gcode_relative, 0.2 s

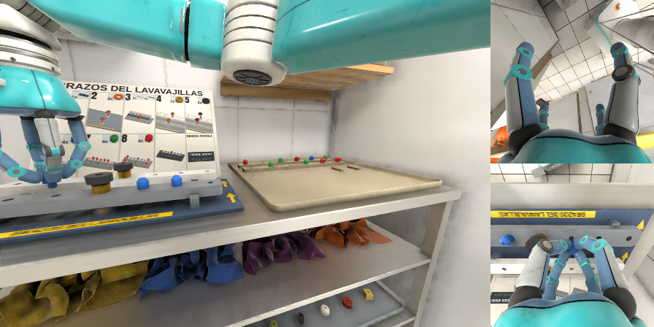R 488 47 78, 1 1 -100, 89 46 1, 11, tips 0 -12 123, 13 0 122, 0 13 123, -12 0 123. L 295 341 127, -1 0 -100, 0 -100 0, 126, tips 0 73 123, 73 0 123, 0 -73 123, -73 0 123. Base. Head -34 12. Camera 155 -52 136, 81 -55 -20, -56 -83 0

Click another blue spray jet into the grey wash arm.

T1 G91 G1 X-1.4 Y-1.4 Z-7.0 A0.0 B0.0 C0.0 S0.0
